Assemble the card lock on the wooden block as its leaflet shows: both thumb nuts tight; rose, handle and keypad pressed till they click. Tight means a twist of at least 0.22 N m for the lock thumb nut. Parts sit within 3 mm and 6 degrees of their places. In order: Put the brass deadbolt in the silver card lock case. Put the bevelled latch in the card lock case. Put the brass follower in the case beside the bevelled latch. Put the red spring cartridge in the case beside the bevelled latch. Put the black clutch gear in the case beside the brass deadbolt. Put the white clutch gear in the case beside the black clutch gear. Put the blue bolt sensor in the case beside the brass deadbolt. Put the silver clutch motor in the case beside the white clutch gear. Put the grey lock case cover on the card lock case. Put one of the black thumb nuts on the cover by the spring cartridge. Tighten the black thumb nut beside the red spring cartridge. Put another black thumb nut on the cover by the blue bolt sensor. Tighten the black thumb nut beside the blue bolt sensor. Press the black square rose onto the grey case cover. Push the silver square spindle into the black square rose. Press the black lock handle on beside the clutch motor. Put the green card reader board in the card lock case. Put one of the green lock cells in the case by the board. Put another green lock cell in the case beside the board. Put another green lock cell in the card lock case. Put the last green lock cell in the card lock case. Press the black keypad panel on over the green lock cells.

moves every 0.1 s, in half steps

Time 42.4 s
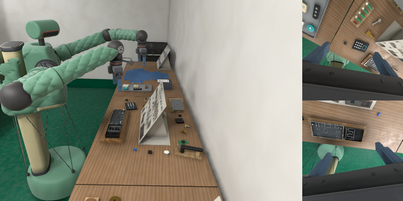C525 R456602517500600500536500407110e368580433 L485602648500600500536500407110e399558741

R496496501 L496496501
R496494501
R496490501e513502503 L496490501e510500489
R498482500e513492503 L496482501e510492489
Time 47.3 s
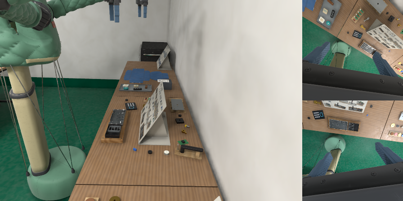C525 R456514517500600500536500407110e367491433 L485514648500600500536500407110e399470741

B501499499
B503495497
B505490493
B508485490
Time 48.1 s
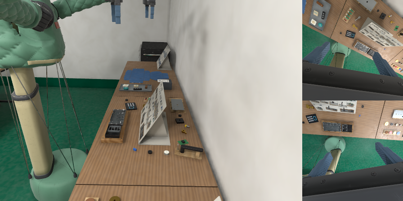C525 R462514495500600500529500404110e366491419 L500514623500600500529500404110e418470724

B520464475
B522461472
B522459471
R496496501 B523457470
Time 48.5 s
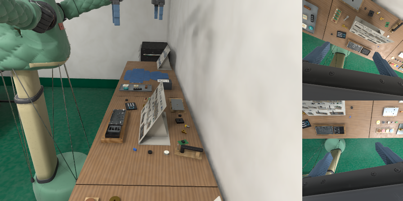C525 R466514469500600500521500402110e365491401 L515514593500600500521500402110e441470702

B524457470
B524456470
B523457471
B523459471
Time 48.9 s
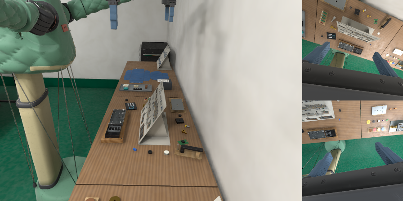C525 R468514442500600500513500401110e362491381 L527514563500600500513500401110e465470674

B522461472
B520464475
B518466477
B516470479
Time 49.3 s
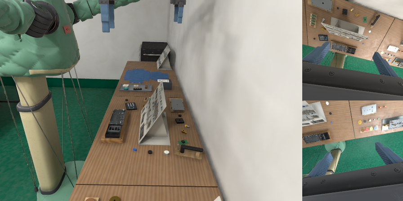C525 R468514417500600500505500400110e357491365 L536514533500600500505500400110e483470649

B514475482
B512479485
B510483489
B507489492
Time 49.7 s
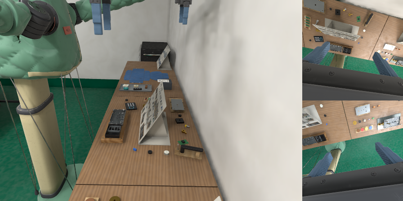C525 R467514401500600500500500400110e355491355 L541514513500600500500500400110e492470633

B503495496
hold
hold
hold
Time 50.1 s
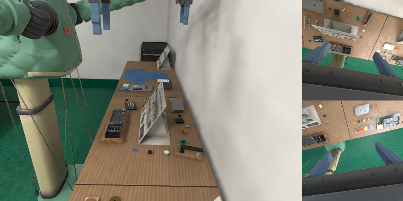C525 R467514401500600500500500400110e354492353 L541513513500600500500500400110e494470631

hold
hold
hold
hold
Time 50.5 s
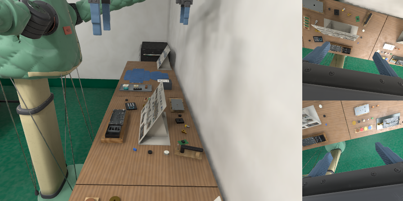C525 R467514400500600500500500400110e354491354 L541514512500600500500500400110e494470630

hold
hold
R495496506 L495496506
E510505
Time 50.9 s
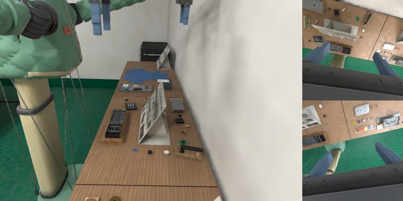C525 R467514400500600500500500400110e354491354 L541514512500600500500500400110e494470630

E534517
E567534
E598550
E618560
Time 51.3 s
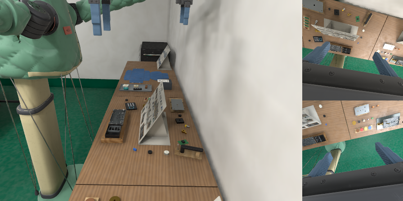C525 R467514400500600500500500400110e354491354 L541514512500600500500500400110e494470630

E623563
E611557
E584543
hold
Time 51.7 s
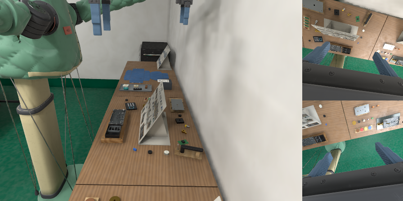C525 R467514400500600500500500400110e354491354 L541514512500600500500500400110e494470630

hold
hold
hold
hold
hold
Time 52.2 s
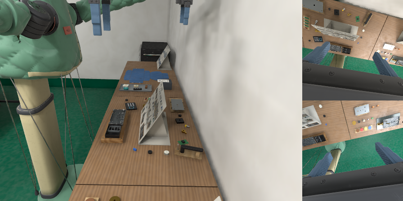C525 R467514400500600500500500400110e354491354 L541514512500600500500500400110e494470630

hold
L485526526
L472558550500498500500
L467578567500490500500
